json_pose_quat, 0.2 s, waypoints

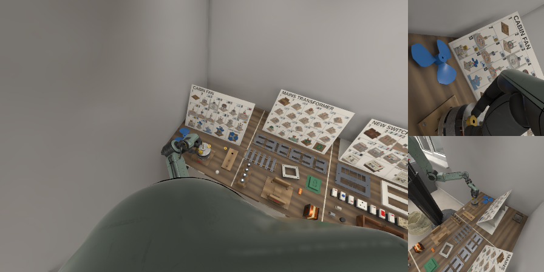R 567 -121 111, -16 -38 -91, 88 -48 5, 7, tips 20 38 148, 21 75 151, 9 53 79, -13 51 70. Base. Head -17 57. Camera 97 -21 1001, 52 -16 -84, -30 -95 0
{"arm": {"position": [0.567, -0.121, 0.111], "rotation": [0.126, 0.844, 0.494, -0.166], "gripper": 0.007, "thumb": [0.020, 0.038, 0.148], "index": [0.021, 0.075, 0.151], "middle": [0.009, 0.053, 0.079], "ring": [-0.013, 0.051, 0.070]}, "base": [0.000, 0.000, 0.000], "head": [-0.302, 1.001]}

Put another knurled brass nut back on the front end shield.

{"arm": {"position": [0.567, -0.120, 0.110], "gripper": 0.000, "thumb": [0.020, 0.043, 0.147], "index": [0.021, 0.069, 0.149], "ring": [-0.014, 0.051, 0.070]}}
